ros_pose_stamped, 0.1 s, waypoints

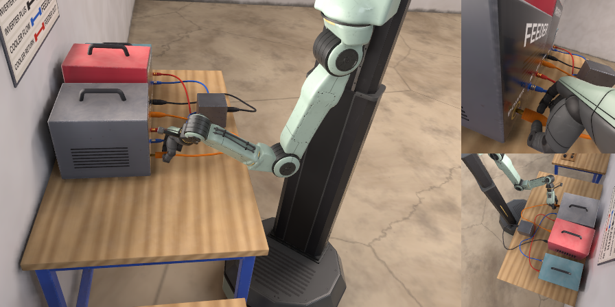R 346 -439 854, 24 -28 -93, -76 -65 0, 7, tips 23 38 129, 25 73 131, 8 54 76, -13 52 68. Base. Camera 1158 297 1725, -69 -39 -61, -55 83 8
pose: {position: {x: 0.3456, y: -0.4386, z: 0.8537}, orientation: {x: 0.892, y: -0.409, z: 0.173, w: 0.080}}
gripper: {position: 0.0066}
thumb: {thumb_x: 0.0228, thumb_y: 0.0375, thumb_z: 0.1290}
index: {index_x: 0.0245, index_y: 0.0729, index_z: 0.1310}
middle: {middle_x: 0.0083, middle_y: 0.0536, middle_z: 0.0762}
ring: {ring_x: -0.0135, ring_y: 0.0521, ring_z: 0.0678}
base: {forward: 0.0000, left: 0.0000, turn_left: 0.000}

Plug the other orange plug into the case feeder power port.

pose: {position: {x: 0.3461, y: -0.4387, z: 0.8542}, orientation: {x: 0.892, y: -0.408, z: 0.178, w: 0.083}}
gripper: {position: 0.0000}
thumb: {thumb_x: 0.0258, thumb_y: 0.0485, thumb_z: 0.1250}
index: {index_x: 0.0260, index_y: 0.0621, index_z: 0.1257}
middle: {middle_x: 0.0083, middle_y: 0.0534, middle_z: 0.0760}
ring: {ring_x: -0.0135, ring_y: 0.0522, ring_z: 0.0678}
base: {forward: 0.0002, left: 0.0000, turn_left: 0.001}
